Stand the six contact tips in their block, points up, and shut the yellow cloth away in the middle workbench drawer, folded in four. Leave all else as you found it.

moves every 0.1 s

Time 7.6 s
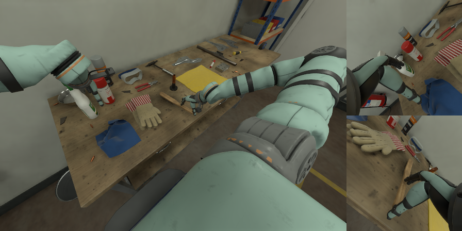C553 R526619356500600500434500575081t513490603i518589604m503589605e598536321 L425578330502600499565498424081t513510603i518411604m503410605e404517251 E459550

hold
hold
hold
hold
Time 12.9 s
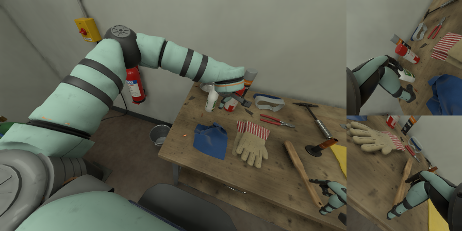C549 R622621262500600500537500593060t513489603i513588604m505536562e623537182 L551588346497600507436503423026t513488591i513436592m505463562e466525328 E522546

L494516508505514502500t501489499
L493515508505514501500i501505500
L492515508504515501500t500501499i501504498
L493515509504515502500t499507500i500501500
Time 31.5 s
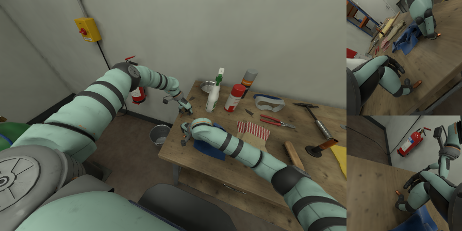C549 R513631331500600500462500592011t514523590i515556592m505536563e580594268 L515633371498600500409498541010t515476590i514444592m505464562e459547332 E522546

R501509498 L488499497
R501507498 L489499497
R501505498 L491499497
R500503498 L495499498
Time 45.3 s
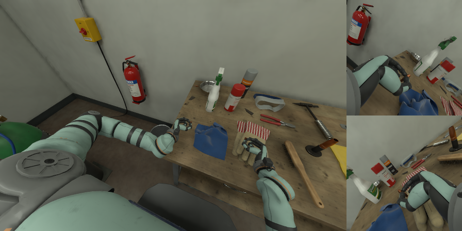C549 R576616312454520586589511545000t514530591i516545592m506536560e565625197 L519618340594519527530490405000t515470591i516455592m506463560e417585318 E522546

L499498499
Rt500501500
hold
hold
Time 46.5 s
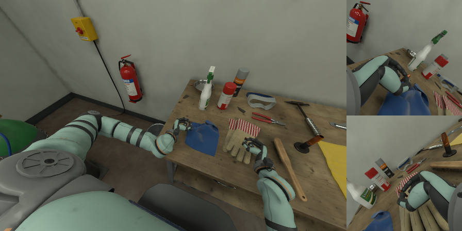C549 R576616312454520586589511545000t514530591i516545592m506536560e564625198 L519618340594519527530490405000t515470591i516455592m506463560e416585318 E522546

B499464500
B499460500
B499456499
B499452499
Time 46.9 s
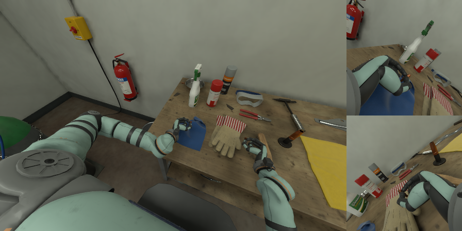C549 R576616312454520586589511545000t514530591i516545592m506536560e563625198 L519618340594519527530490405000t515470591i516455592m506463560e415585318 E522546

B499449500
B499446500
B498442500
B498439500
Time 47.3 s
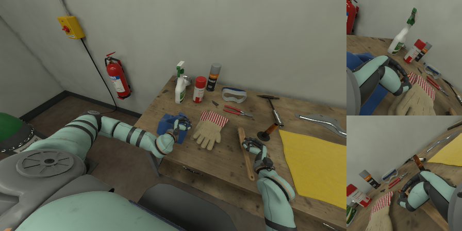C549 R576616312454520586589511545000t514530591i516545592m506536560e562625198 L519618340594519527530490405000t515470591i516455592m506463560e415585319 E522546

B499438499
B499435499
B498433500
B498432500
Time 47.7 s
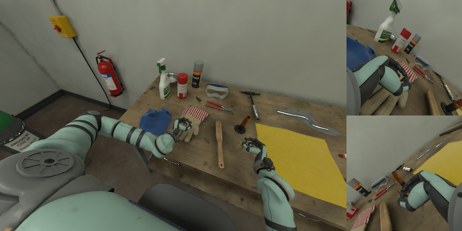C549 R576616312454520586589511545000t514530591i516545592m506536560e561625198 L518618340594519527530490405000t515470591i516455592m506463560e414585319 E522546

B499430500
B499429500
B498427499
B498427499
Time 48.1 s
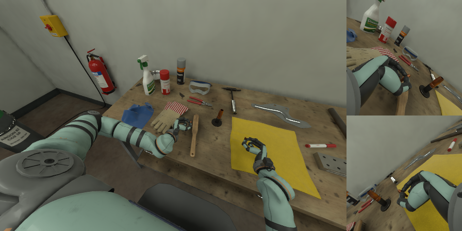C549 R576616312454520586589511545000t514530591i516545592m506536560e561625199 L518618340594519527530490405000t515470591i516455592m506463560e413585319 E522546

B498427500
B498427500
B499428499
B499429499
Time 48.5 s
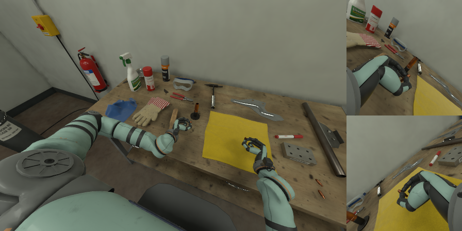C549 R576616312454520586589511545000t514530591i516545592m506536560e561625199 L518618340594519527530490405000t515470591i516455592m506463560e413585320 E522546

B498429500
B498430500
B499432500
B499435500
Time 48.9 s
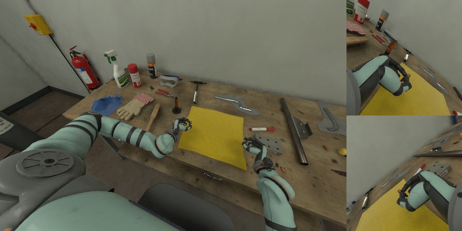C549 R576616312454520586589511545000t514530591i516545592m506536560e561625199 L518618340594519527530490405000t515470591i516455592m506463560e413585320 E522546

B498436499
B498439499
B499441500
B499445500
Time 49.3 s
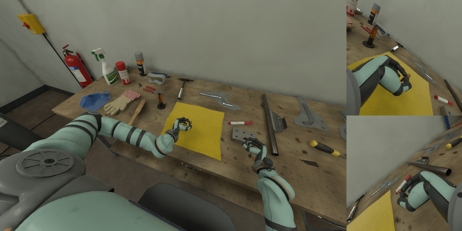C549 R576616312454520586589511545000t514530591i516545592m506536560e561625199 L518618340594519527530490405000t515470591i516455592m506463560e414585319 E522546

L499499500 B499448500
B499451500
B499455500
B499459500
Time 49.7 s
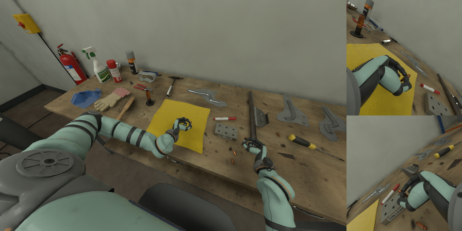C549 R576616312454520586589511545000t514530591i516545592m506536560e562625198 L518618340594519527530490405000t515470591i516455592m506463560e414585319 E522546

B499462499
B499467499
B500471500
B500475500
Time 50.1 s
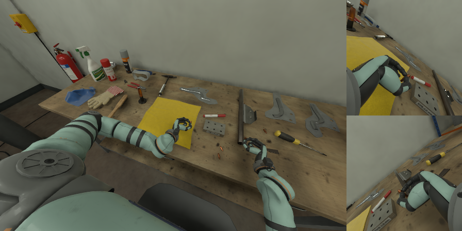C549 R576616312454520586589511545000t514530591i516545592m506536560e563625198 L518618341594519527530490405000t515470591i516455592m506463560e415585319 E522546

B499480500
B499485500
B500490500
B500494500
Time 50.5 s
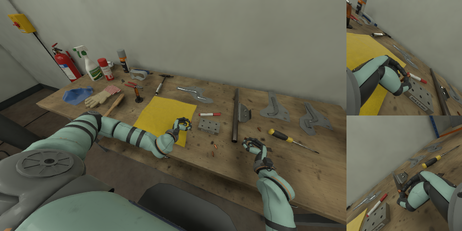C549 R576616312454520586589511545000t514530591i516545592m506536560e564625198 L518618341594519527530490405000t515470591i516455592m506463560e416585318 E522546

hold
hold
hold
hold
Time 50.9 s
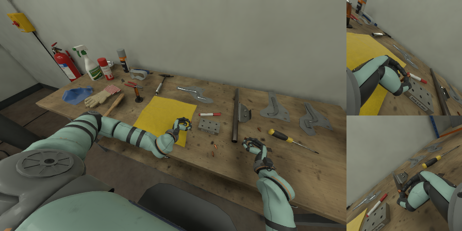C549 R576616312454520586589511545000t514530591i516545592m506536560e565625197 L518618340594519527530490405000t515470591i516455592m506463560e417585318 E522546

hold
L506500502500500499500
L511501506499500499500
L515502510498501498500
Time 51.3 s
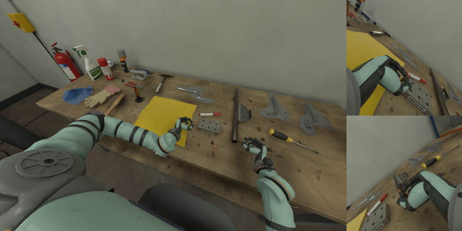C549 R576616312454520586589511545000t514530591i516545592m506536560e565625197 L522619343595518527529489405000t515470591i516455592m506463560e419586318 E522546

L517503514498501497500
L518502514498501497500
L519502513498501497500
L520502513498501497500
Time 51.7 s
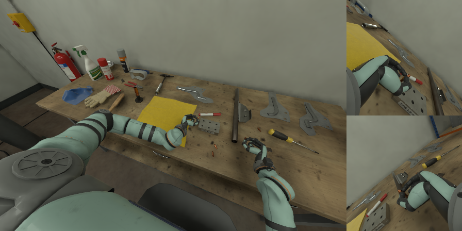C549 R576616312454520586589511545000t514530591i516545592m506536560e565625197 L531621349596514525527484405000t515470591i516455592m506463560e427586320 E522546

L521502513498501498500
L521502513498501498500
L519505513498500497500
L516509511499500498500
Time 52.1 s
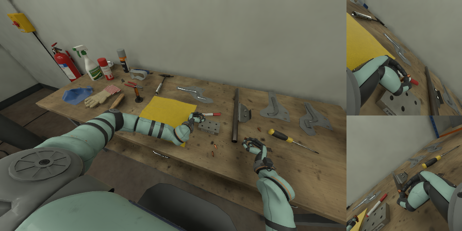C549 R576616312454520586589511545000t514530591i516545592m506536560e564625197 L540623355597510524525481405000t515470591i516455592m506463560e435587322 E522546

L513513509499501498500
L507514504
L501511499
L498505498
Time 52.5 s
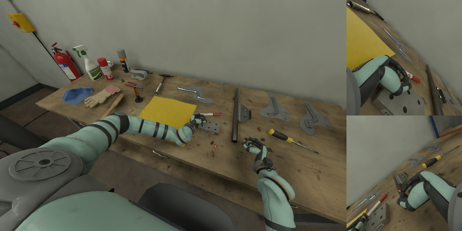C549 R576616312454520586589511545000t514530591i516545592m506536560e564625197 L543629357597509523524479405000t515470591i516455592m506463560e440590321 E522546

hold
hold
hold
L499501499
L498503499
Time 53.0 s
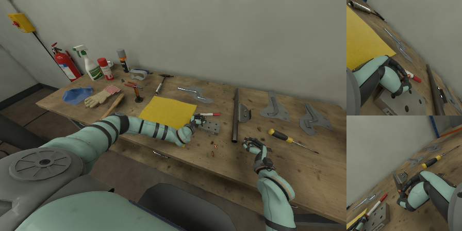C549 R576616312454520586589511545000t514530591i516545592m506536560e564625197 L542630357597509523524480405000t515470591i516455592m505463560e440590320 E522546

L498503499
L499503498
L499504498
L499505498
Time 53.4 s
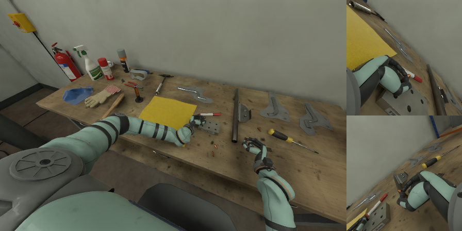C549 R576616312454520586589511545000t514530591i516545592m506536560e565625197 L542630357597509523524480405000t515470591i516455592m505463560e440591321 E522546

hold
L500505497
hold
hold
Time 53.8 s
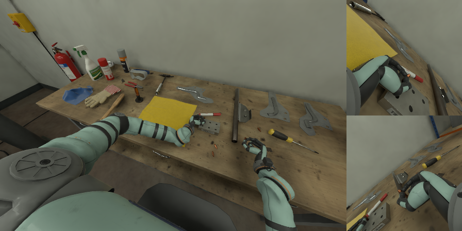C549 R576616312454520586589511545000t514530591i516545592m506536560e565625198 L542631357597510523524480405000t515470591i516455592m506463559e440591321 E522546

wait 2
L502502498
L502501498
L502500498
L501499498
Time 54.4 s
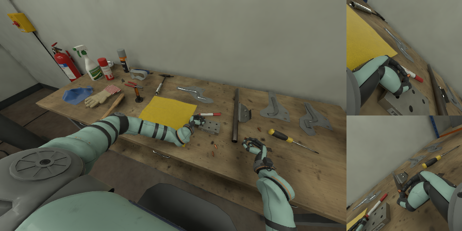C549 R576616312454520586589511545000t514530591i516545592m506536560e565625197 L541631357597510523524480405000t515470591i516455592m506463559e440591320 E522546

hold
hold
L502499496
L503498495
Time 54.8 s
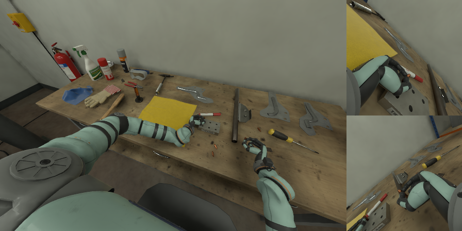C549 R576616312454520586589511545000t514530591i516545592m506536560e565625197 L541630356597510523524480405000t515470591i516455592m506463560e440591320 E522546

hold
hold
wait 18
Lt500499500i500501500
Lt500501500i500499500
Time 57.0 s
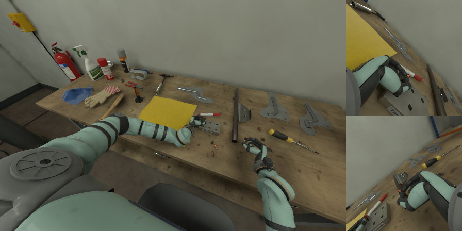C549 R576616312454520586589511545000t514530591i516545592m506536560e565625197 L542630356597509523524480405000t515470591i516455592m506463560e440591320 E522546

Lt500502500i500498500
Lt500503500i500497500
Lt500504500i499496500
Li499496500
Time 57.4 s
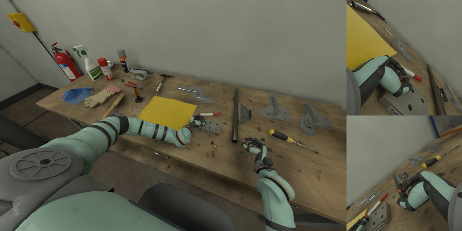C549 R576616312454520586589511545000t514530591i516545592m506536560e565625197 L542630356597509523524480405003t514473591i516452592m506463560e440591320 E522546

Lt500501500
hold
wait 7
R496499505500500499500e501501505 L499495498
R491500511e501501511 L496490497
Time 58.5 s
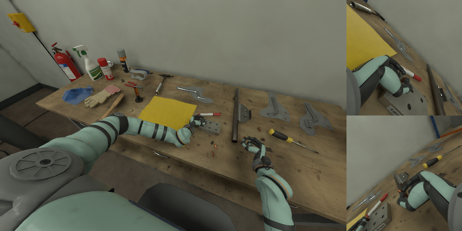C549 R575616314454520586589510545000t514530591i516545592m506536560e565625198 L541629355597509523524479405005t514474591i515450592m506463561e439591320 E522546

R486501517499501498500e500502517 L492487497i500498500
R483500521499501497500e500502521 L488485496501499501500m500500501
R482501522499501497500e500501523 L485487496501499502500
R483500521499501497500e502500523 L483489496501499502500m500500501
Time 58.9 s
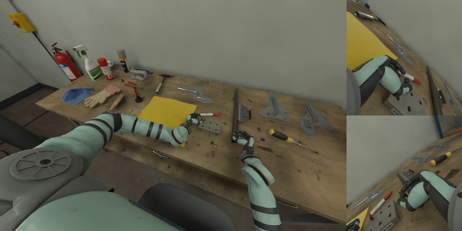C549 R568617323456523587590507544000t514530590i516545592m506536560e565626206 L536624354596511524526481405006t514474591i515448592m506463561e434588321 E522546

R485500521499501497500e505499523 L482491495502500502500
R486502521499502498500e506499524 L482493495502500502500m500500501
R485502521499501498500e505498524 L482493495502499502500
R483501521499501497500e505497525 L481492494502499502500
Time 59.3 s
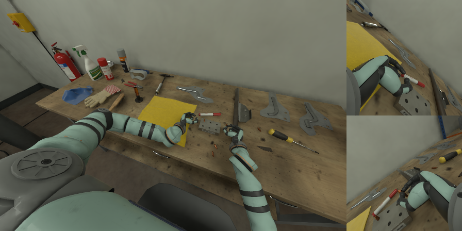C549 R561618334459526587591504542000t514530590i516545592m506536560e566625217 L527621352596514525527484405006t514474591i515448592m506463562e426585321 E522546

R482500521499501497500e505495526 L481492494501499502500
R483500520499501497500e499495525 L481494495501499502500
R483501520499501497500e491496524 L482495495502500502500
R483504520498501498500e486497523 L482494495502500502500
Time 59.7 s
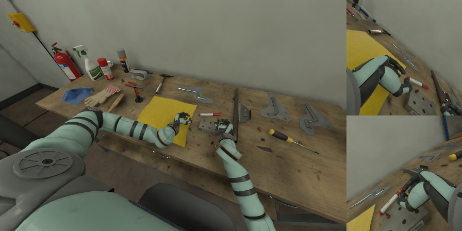C549 R553620343462529588592501540000t514530590i516545592m506536560e566623228 L519619350595517526529487405006t514474591i515448592m506463562e418582320 E522546

R484510518e485497518 L482493495502499502500
R486515514500500499500e486497513 L482494494502499502500
R489513508500500499500e490498508 L487495495
R493509504 L492496496501500501500
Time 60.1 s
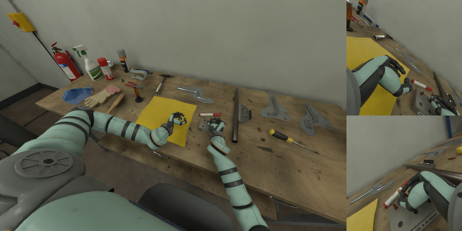C549 R548626349462530587592500540000t514530590i516545592m506536560e560622234 L512617349594519528530490405006t514474591i515448592m506463562e412579318 E522546

R498504501 L496497497
hold
L501498499
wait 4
R501499499
R502499499 L501498498
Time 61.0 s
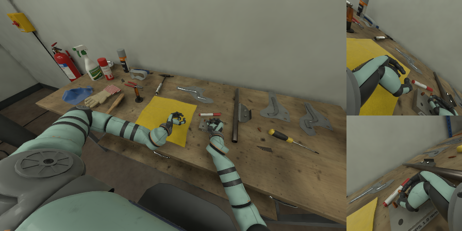C549 R547627350462531587592500540000t514530590i516545592m506536560e559622234 L511617348594519528530490405006t514474591i515448592m506463562e411579318 E522546

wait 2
L501499499
hold
R501499499
R501501499
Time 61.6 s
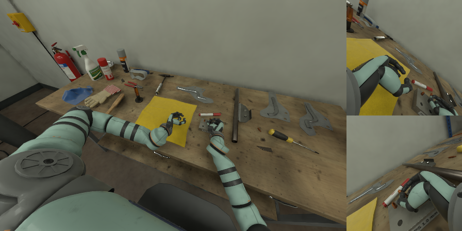C549 R548627350462531587592500540000t514530590i516545592m506536560e559622234 L511617348594519528530490405006t514474591i515448592m506463562e411579318 E522546

R500502499
R499501498
R500500498
R500500498
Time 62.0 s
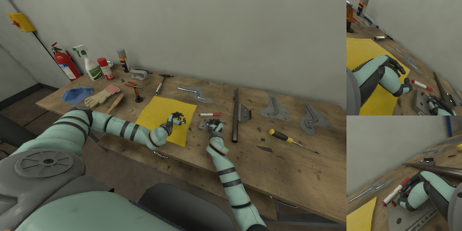C549 R547628350462530587592500540000t514530590i516545592m506536560e559622234 L511617348594519528530490405006t514474591i515448592m506463562e411579318 E522546

hold
R501499499
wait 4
R501499498
hold
R501499498
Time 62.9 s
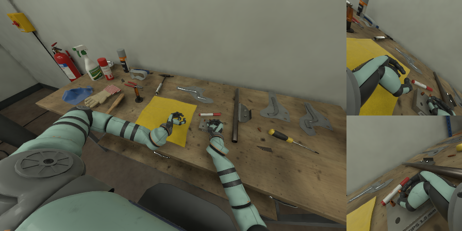C549 R548629349462531587592500540000t514530590i516545592m506536560e559622234 L511617348594519528530490405006t514474591i515448592m506463562e411579318 E522546

R501498497
R501498496
hold
R501498498
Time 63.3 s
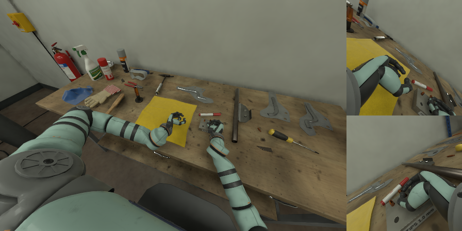C549 R548628349462531587592500540000t514530590i516545592m506536560e559623233 L511617348594519528530490405006t514474591i515448592m506463562e411579318 E522546

hold
R501499498
hold
hold
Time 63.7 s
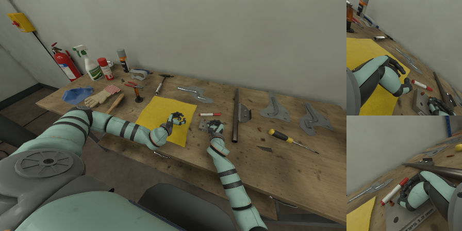C549 R548629348462530587592500540000t514531590i516545591m506536560e559623233 L511617348594519528530490405006t514474591i515448592m506463562e411579318 E522546

hold
hold
hold
R503489497499501500500 L498498499
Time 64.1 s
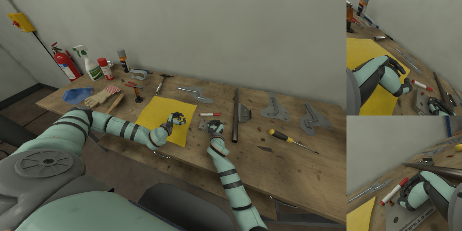C549 R548628348462531587592500539000t514531590i516545591m506536560e559623233 L511617348594519528530490405006t514474591i515448592m506463562e411579318 E522546

R507479494498501499500t500498500i499504500m500500501 L496497500
R516478493493502498500t500494500i499508500m500500502e517497504 L495497500
R525481494488503497500t500493500i499510500e529493510 L494497500
R529485496485502497500e533490515 L494498500
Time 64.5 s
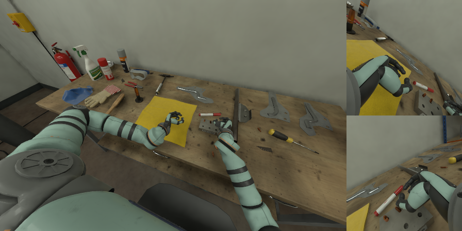C549 R557620346467543584593502536007t514525590i515553591m506536562e566621234 L509616349594519528530490405006t514474591i515448592m506463562e409577318 E522546

R530490497484502497500e532487517 L494498500
R529493497484503496500e526487516 L493497501
R530493496484504496500e516489515 L492497501
R531493496484504496500e508490515 L491498501
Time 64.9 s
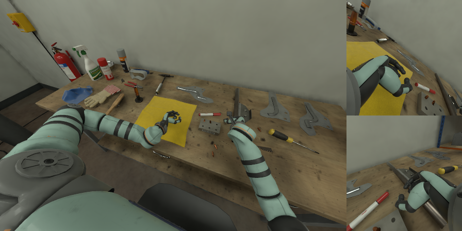C549 R570617345473564572595505531010t514524590i515555591m506536562e577616241 L505616350594519528530490405006t514474591i515448592m506463562e406575316 E522546

R530493497484503496500e504490517 L491498501
R529493497484503496500e503489518 L492498501
R529494497484504496500e507487519 L492497501
R529494497484504496500e508485519 L492497500
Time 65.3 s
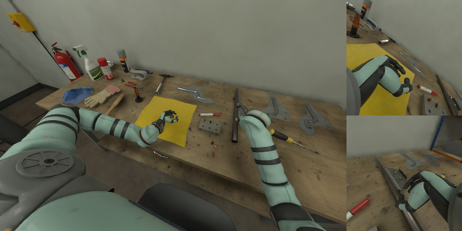C549 R583615344481581555597507524010t514524590i515555591m506536562e580611248 L501616351594519528530490405006t514474591i515448592m506463562e403573315 E522546

R529495496484504496500e505486519 L492498500
R528498496484503496500 L492497501
R526501497484503496500 L493497501
R525504497484504496500 L493497501
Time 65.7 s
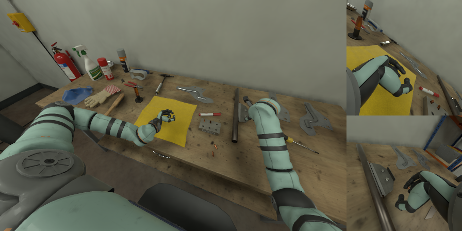C549 R595615343488593534598507518010t514524590i515555591m506536562e582605256 L498615351594519528530490405006t514474591i515448592m506463562e400570314 E522546

R524506496484504496500 L492498501
R524507495484503496500 L492498501
R525507495485503496500 L491498501
R525506497485503496500 L492498502
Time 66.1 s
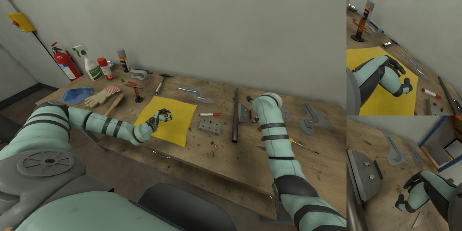C549 R606619341494599510599505512010t514524590i515555591m506536562e583599262 L494615352594519528530490405006t514474591i515448592m506463562e398568313 E522546

R523506498484503496500 L493497502
R520512499485504496500 L493497501
R516519499486503496500 L493498500
R510520498489502496500 L494498500
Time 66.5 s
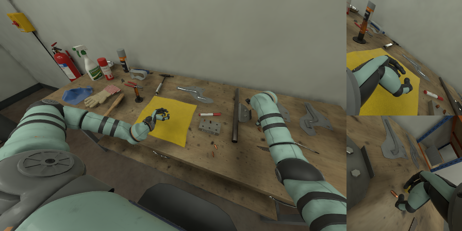C549 R614626341500599486600501506010t514524590i515555591m506536562e583589270 L490614353594519528530490405006t514474591i515448592m506463562e395566311 E522546

R504517498494501497500 L497498500
R501509498498501499500 L499498499
hold
hold
hold
